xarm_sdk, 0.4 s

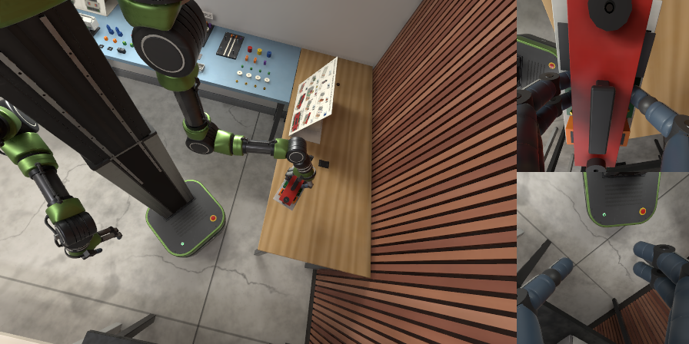R 117 -258 166, -4 16 -99, -3 99 16, 62, tips 0 -40 145, 12 39 146, -12 39 146. L 425 468 180, 0 0 -100, 97 25 0, 47, tips 0 33 145, 12 -31 146, -12 -31 147. Base. Camera 493 36 1069, -22 34 -91, 68 73 11
right.set_servo_cartesian([117.0, -257.6, 166.2, 170.7, -1.8, -177.9])
right.set_gripper_position(417)
right.move_thumb(0.0, -40.0, 145.5)
right.move_index(11.5, 38.8, 146.3)
right.move_middle(-11.5, 39.1, 146.3)
left.set_servo_cartesian([425.0, 467.8, 179.9, -179.9, -0.1, 104.7])
left.set_gripper_position(316)
left.move_thumb(0.0, 32.5, 144.6)
left.move_index(11.5, -31.5, 146.4)
left.move_middle(-11.5, -31.5, 146.6)
base.move(0.0, 0.0, 0.0)

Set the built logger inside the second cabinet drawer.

right.set_servo_cartesian([116.2, -258.1, 166.2, 170.5, -1.7, -177.9])
right.set_gripper_position(419)
right.move_thumb(0.0, -40.9, 145.5)
right.move_index(11.5, 38.2, 146.5)
right.move_middle(-11.5, 39.4, 146.3)
left.set_servo_cartesian([464.9, 405.8, 271.8, -179.7, 0.1, 94.0])
left.set_gripper_position(217)
left.move_thumb(0.0, 7.9, 137.1)
left.move_index(11.5, -12.2, 141.4)
left.move_middle(-11.5, -10.8, 141.0)
base.move(0.0, 0.1, 0.0)
